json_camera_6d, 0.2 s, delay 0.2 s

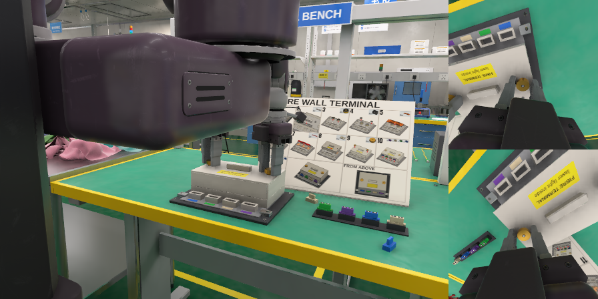R 118 50 809, -2 98 20, -60 -17 78, 33. L -37 31 890, -2 98 21, -60 -18 78, 33. Base. Camera 308, 2 -98 -21
{"right": {"position": [0.118, 0.050, 0.809], "rotation": [-0.803, 0.109, -0.586, -0.595, -0.174, 0.784], "gripper": 0.033}, "left": {"position": [-0.037, 0.031, 0.890], "rotation": [-0.798, 0.107, -0.593, -0.602, -0.177, 0.779], "gripper": 0.033}, "base": [0.000, 0.000, 0.000]}

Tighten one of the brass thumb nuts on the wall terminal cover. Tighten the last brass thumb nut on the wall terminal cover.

{"right": {"position": [0.116, 0.050, 0.809], "rotation": [-0.804, 0.110, -0.585, -0.595, -0.175, 0.785], "gripper": 0.023}, "left": {"position": [-0.038, 0.030, 0.891], "rotation": [-0.798, 0.107, -0.593, -0.602, -0.177, 0.779], "gripper": 0.023}, "base": [0.000, 0.000, 0.000]}
